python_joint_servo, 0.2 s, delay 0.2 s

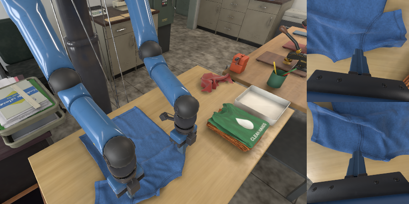R joints -4 34 56 0 -88 0, 643 -177 51, 5 1 -100, -7 100 0, 0. L joints -15 35 55 -1 -87 20, 626 70 50, 5 1 -100, -8 100 1, 0. Torso joints 724. Base. Camera 872 -259 650, -59 45 -66, 60 80 0
right.servo_j([-0.067, 0.596, 0.985, 0.003, -1.527, -0.006])
right.gripper.move(0.000)
left.servo_j([-0.269, 0.604, 0.967, -0.023, -1.521, 0.348])
left.gripper.move(0.000)
torso.move(0.724)
base.move(0.000, 0.000, 0.000)

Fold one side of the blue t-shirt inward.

right.servo_j([-0.107, 0.475, 1.192, -0.001, -1.621, -0.054])
right.gripper.move(0.015)
left.servo_j([-0.270, 0.604, 0.973, -0.027, -1.532, 0.436])
left.gripper.move(0.015)
